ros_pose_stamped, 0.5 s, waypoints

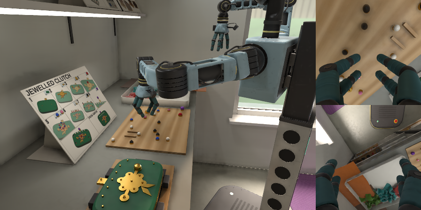R 365 -248 327, 0 0 -100, 0 100 0, 112, tips 19 -66 131, 19 66 131, -19 66 131, -19 -66 131. L 451 313 81, 2 -1 -100, 41 91 0, 29, tips 19 23 131, 19 -22 131, -19 -22 131, -19 22 131. Base. Camera -167 1001 476, 58 -73 -36, -78 -62 0
right_pose: {position: {x: 0.3648, y: -0.2480, z: 0.3271}, orientation: {x: 0.000, y: -1.000, z: 0.000, w: 0.001}}
right_gripper: {position: 0.1117}
right_thumb: {thumb_x: 0.0186, thumb_y: -0.0658, thumb_z: 0.1312}
right_index: {index_x: 0.0186, index_y: 0.0657, index_z: 0.1312}
right_middle: {middle_x: -0.0186, middle_y: 0.0657, middle_z: 0.1312}
right_ring: {ring_x: -0.0186, ring_y: -0.0657, ring_z: 0.1312}
left_pose: {position: {x: 0.4512, y: 0.3133, z: 0.0810}, orientation: {x: 0.207, y: 0.978, z: -0.004, w: 0.010}}
left_gripper: {position: 0.0289}
left_thumb: {thumb_x: 0.0186, thumb_y: 0.0228, thumb_z: 0.1310}
left_index: {index_x: 0.0186, index_y: -0.0222, index_z: 0.1310}
left_middle: {middle_x: -0.0186, middle_y: -0.0223, middle_z: 0.1311}
left_ring: {ring_x: -0.0186, ring_y: 0.0222, ring_z: 0.1311}
base: {forward: 0.0000, left: 0.0000, turn_left: 0.000}

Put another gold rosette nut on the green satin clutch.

right_pose: {position: {x: 0.3650, y: -0.2482, z: 0.3270}, orientation: {x: 0.000, y: -1.000, z: -0.001, w: 0.001}}
left_pose: {position: {x: 0.5299, y: 0.2206, z: 0.0553}, orientation: {x: 0.468, y: 0.884, z: -0.010, w: 0.014}}
left_gripper: {position: 0.0292}
left_thumb: {thumb_x: 0.0186, thumb_y: 0.0230, thumb_z: 0.1310}
left_index: {index_x: 0.0186, index_y: -0.0226, index_z: 0.1311}
left_middle: {middle_x: -0.0186, middle_y: -0.0226, middle_z: 0.1312}
left_ring: {ring_x: -0.0186, ring_y: 0.0226, ring_z: 0.1312}
base: {forward: -0.0001, left: 0.0001, turn_left: 0.000}
